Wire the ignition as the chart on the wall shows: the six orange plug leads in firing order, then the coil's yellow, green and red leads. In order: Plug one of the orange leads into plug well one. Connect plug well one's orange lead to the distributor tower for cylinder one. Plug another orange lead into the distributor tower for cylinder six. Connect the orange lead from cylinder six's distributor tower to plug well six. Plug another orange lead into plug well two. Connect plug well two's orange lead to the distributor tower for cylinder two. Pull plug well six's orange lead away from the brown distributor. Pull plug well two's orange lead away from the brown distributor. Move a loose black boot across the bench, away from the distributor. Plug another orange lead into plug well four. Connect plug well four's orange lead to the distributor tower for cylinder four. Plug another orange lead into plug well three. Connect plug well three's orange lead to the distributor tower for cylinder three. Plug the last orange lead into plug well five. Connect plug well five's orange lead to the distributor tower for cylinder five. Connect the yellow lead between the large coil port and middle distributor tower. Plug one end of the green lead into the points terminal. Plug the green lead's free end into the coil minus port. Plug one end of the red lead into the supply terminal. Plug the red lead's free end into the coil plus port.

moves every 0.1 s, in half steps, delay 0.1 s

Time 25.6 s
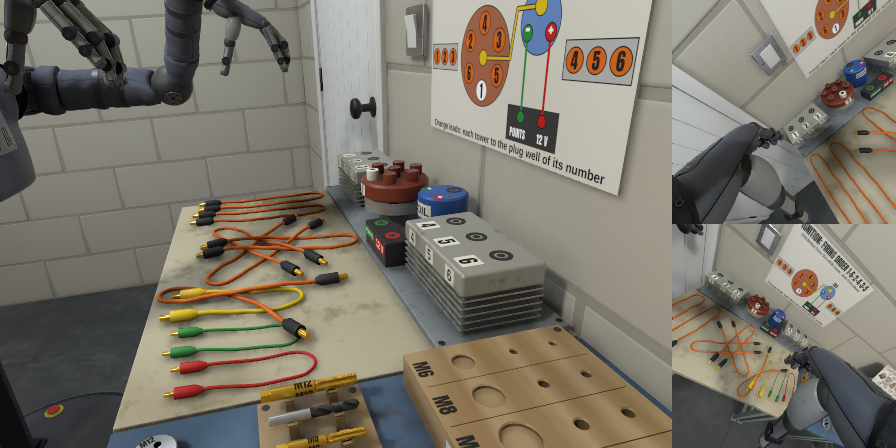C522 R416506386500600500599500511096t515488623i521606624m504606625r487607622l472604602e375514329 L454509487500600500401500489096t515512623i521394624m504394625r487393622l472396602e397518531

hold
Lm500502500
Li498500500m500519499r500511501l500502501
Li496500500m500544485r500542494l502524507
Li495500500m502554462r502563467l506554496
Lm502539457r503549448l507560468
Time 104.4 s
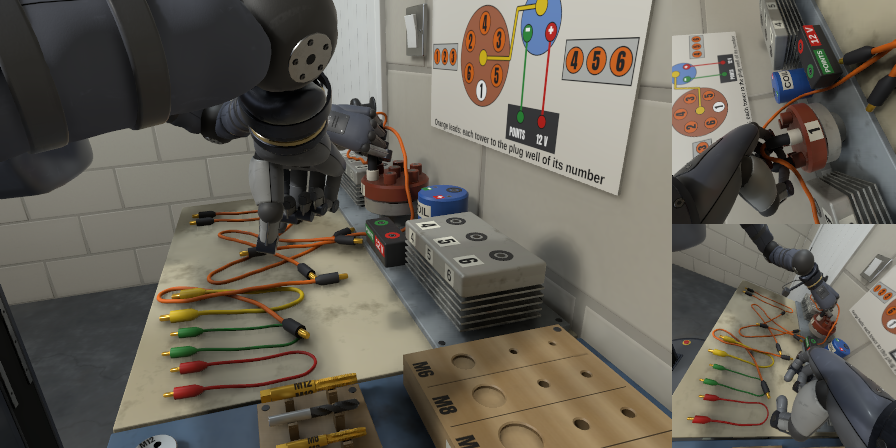C522 R478546350483598503514500599011t517528606i517566608m506543574r490540566l479539559e423504277 L512550451559555559429501571001t517464606i520439610m506456565r490458558l478458553e427538507

L485492495t500510500i497494498m500501509r500500504
L479478483t500507500m500499509r500500504l500501503
L474466470t500502500r500500503
L468452460i500501500m500498503r500500502
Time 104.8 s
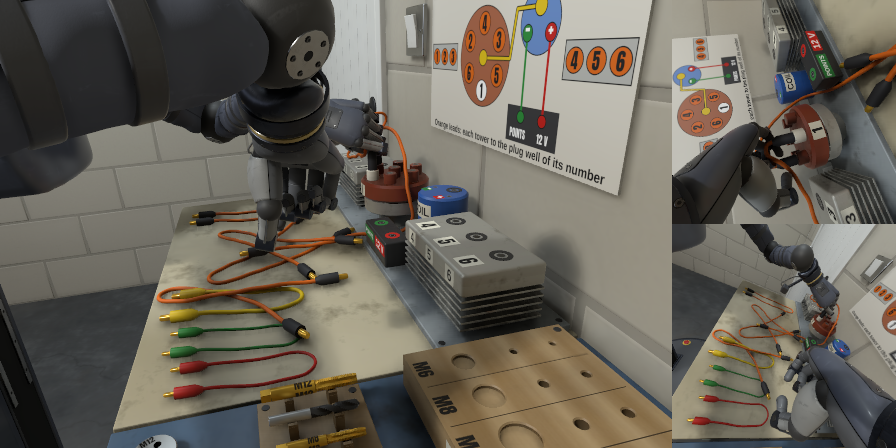C522 R477545351483598502514500599011t517528606i517566608m506543574r490540566l479539559e423504277 L508546449559555559429500570014t517473606i517432607m506457577r490460565l479461559e428538506

L459440452t500499500
L457436454
L467444462t500499500m500500499
Li500503498m500500498
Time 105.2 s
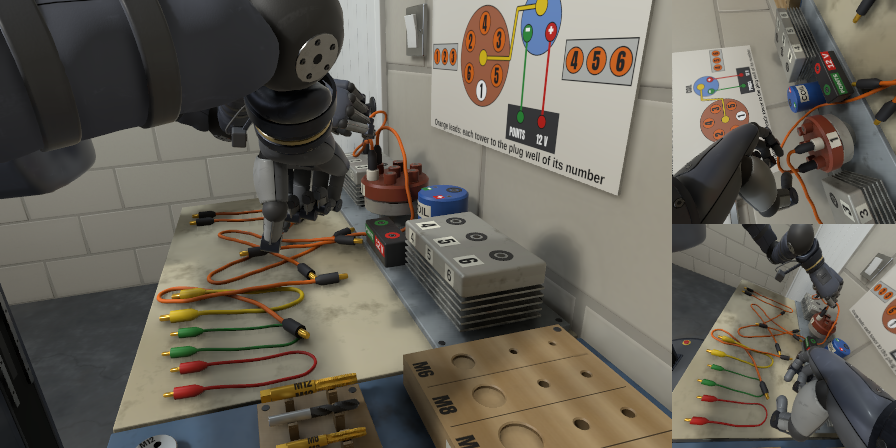C522 R478545351483598502514500599011t517528606i517566608m506543574r490540566l479539559e423504277 L501535441559554560429500571013t517473606i517433608m506456578r490460566l479461560e434535500

L495494497i500501500
Lm500501498
hold
hold
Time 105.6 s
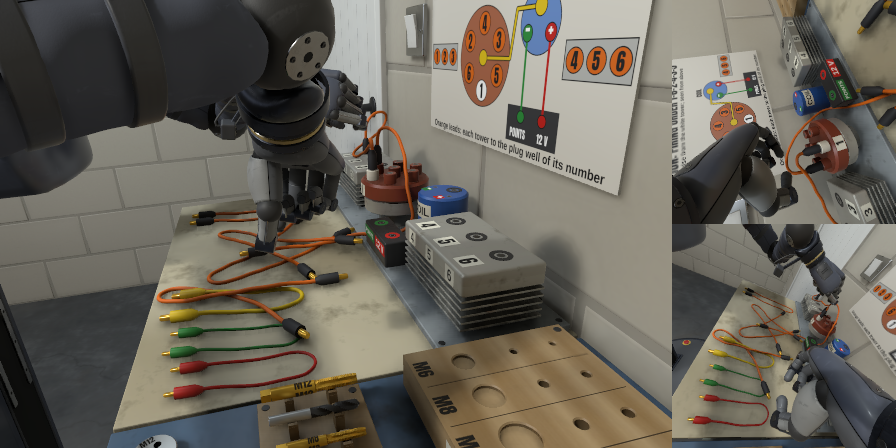C522 R477545350483598502514500599011t517528606i517566608m506543574r490540566l479539559e423504277 L501534441559555559429500571012t517472606i517434608m506456575r490460566l479461560e434535500

R498500500 L485502493494520509500t500499500i500501500m500500499
R498500500 L472506488486538517500t500494498i501506498m500500498r500500499l500500499
L468508489483544521500t500497500i500503500m500500499r500500501l501500500e468492555
L470508489485546521500t501495498i501505498r499500500l500500499
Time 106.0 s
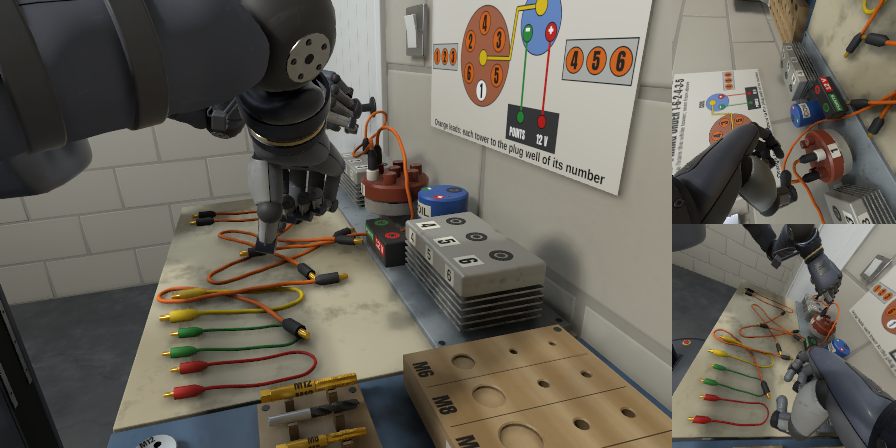C522 R477545350483598503514500599011t517528606i517566608m506543574r490540566l479539559e423505277 L497535438564563545443499582007t517469606i518437607m506457573r490460565l479461559e431535504

L470506486487548522500t501488495i502511495m500500498r500500498l500500498
R500500498 L471508484491546525500t500501500i500501500m500500501r500500501l500500501
L472514486492546527500t501496499i501505499m500500499r500500499l500500499
L474526486492546527500t500506503i499494503m500500502r500500501l500500501
